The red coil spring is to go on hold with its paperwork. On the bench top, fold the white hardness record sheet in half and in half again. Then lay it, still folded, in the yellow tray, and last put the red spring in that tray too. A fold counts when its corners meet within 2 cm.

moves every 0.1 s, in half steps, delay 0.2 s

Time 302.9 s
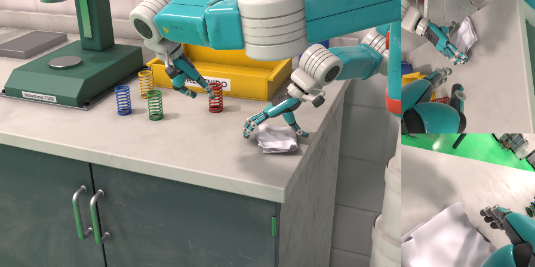C527 R530613474498599485400499505064t509476570i514586571m503588572r492587570l479583554e590583512 L484582455462592512417473451034t521446559i518405563m503398567r494475539l486475536e521539410

Rt497519508i499486507m500484506r501481507
Rt500514505i499486506m500484505r501485504
Ri500488504
Rm500493502
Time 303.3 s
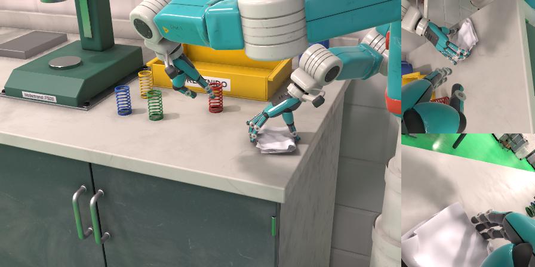C527 R530613474498599485400499505064t503493580i514571580m503570581r492569579l479583554e590583512 L484582454462592512417473451034t521446559i518405563m503398567r494475539l486475536e521539410

hold
Ri500498501
hold
hold
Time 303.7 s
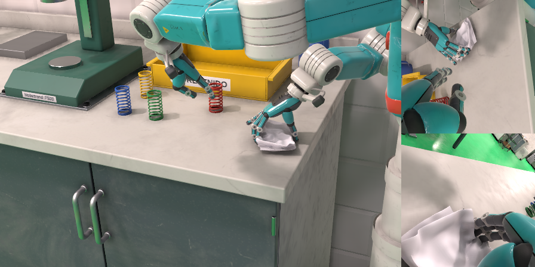C527 R530613474498599485400499505062t503494581i514564582m503567583r492566580l479583554e590583512 L484582455462592512417473451034t521446559i518405563m503398567r494475539l486475536e521539410

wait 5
R502496502500500498500
hold
R502494500
R504494499498498500500
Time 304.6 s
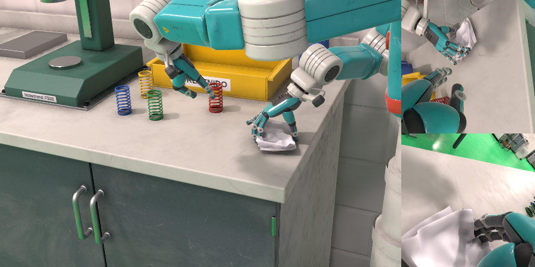C527 R530613474499599485400500505060t503495581i514563583m503566583r492566580l479583554e590583512 L484582454462592512417473451034t521446559i518405563m503398567r494475539l486475536e521539410

hold
hold
hold
hold
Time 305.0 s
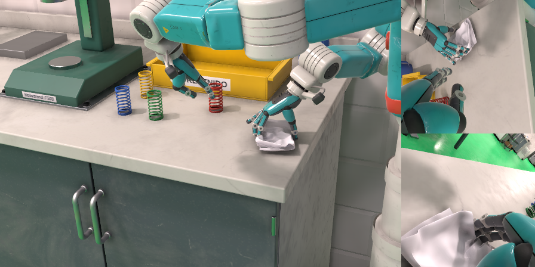C527 R530612474499599484400500504058t503496581i514563583m503564583r492566580l479583554e590583513 L484582455462592512417473451034t521446559i518405563m503398567r494475539l486475536e521539410

hold
R502494502
R502490502
R502486502
